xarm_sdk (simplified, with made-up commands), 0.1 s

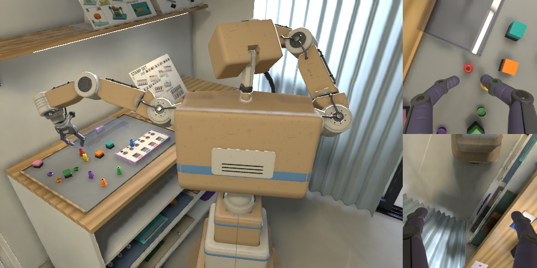R 406 -51 1081, 0 0 -100, 0 100 0, 126, tips 0 -74 146, 0 74 147. L 185 769 870, 33 -1 -94, 1 -100 1, 32, tips 0 24 146, 0 -24 147. Base. Camera -800 24 1600, 83 13 -54, 14 -99 -2
right.set_servo_cartesian([406.4, -50.6, 1080.7, -179.9, -0.1, -180.0])
right.set_gripper_position(850)
right.move_thumb(0.0, -74.4, 146.1)
right.move_index(0.0, 73.6, 146.7)
left.set_servo_cartesian([184.8, 769.0, 870.1, 179.4, -19.3, 0.7])
left.set_gripper_position(215)
left.move_thumb(0.0, 24.5, 145.8)
left.move_index(0.0, -24.0, 146.5)
base.move(0.0, 0.0, 0.0)

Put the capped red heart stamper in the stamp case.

right.set_servo_cartesian([406.5, -50.5, 1080.5, -179.9, -0.1, -180.0])
left.set_servo_cartesian([183.8, 774.6, 870.3, 179.9, -19.0, 0.6])
left.set_gripper_position(216)
left.move_thumb(0.0, 24.6, 145.8)
left.move_index(0.0, -24.2, 146.4)
base.move(-0.2, 0.1, 0.0)
